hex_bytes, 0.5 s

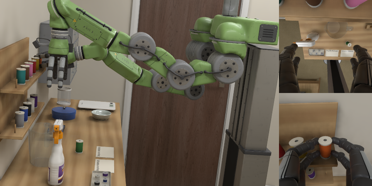R -386 273 1670, -96 26 -6, -7 0 100, 25, tips 18 -21 146, 18 20 146, -18 20 146, -18 -21 146. L -266 300 1439, 0 100 0, -7 0 100, 126, tips 18 74 147, 18 -74 147, -18 -74 147, -18 74 147. Camera 645, 2 22 98, 100 -9 0

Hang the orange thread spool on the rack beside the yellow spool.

7F48027FE800800800C0F80076E8238008C58308008C482E80074982B800800800800800800000800800800800800800800800800800800800
